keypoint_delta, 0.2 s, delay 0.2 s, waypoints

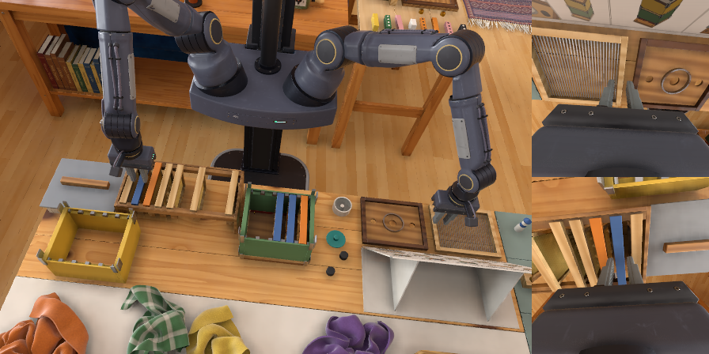R -302 997 680, 0 100 0, -100 0 9, 23. L 582 1062 607, 0 100 0, -100 0 9, 21. Camera 1122, 5 82 57, 100 -6 0

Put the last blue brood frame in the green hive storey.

R501507499499501499499501500 L501500500489500501509501499
